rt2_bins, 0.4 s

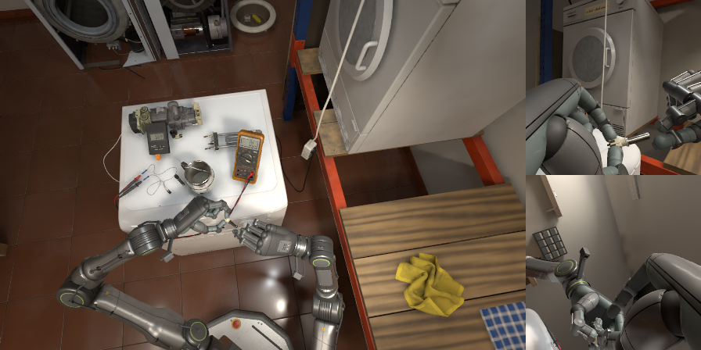R 469 298 110, -10 93 -35, -51 25 82, 8, tips 18 37 148, 18 74 149, 7 52 88, -12 48 79, -26 46 71. L 484 361 84, 48 -66 -58, -84 -15 -53, 1, tips 22 -41 128, 22 -66 130, 8 -54 74, -12 -51 66, -26 -50 60. Camera 372 153 965, 31 22 -93, 59 -81 1

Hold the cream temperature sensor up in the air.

0 128 128 128 128 128 128 237 128 128 128 128 128 128 128 128 128 128 128 128 128 128 128 123 110 133 131 129 119 255 128 128 128 128 128 128 128 128 128 128 128 128 128 128 128
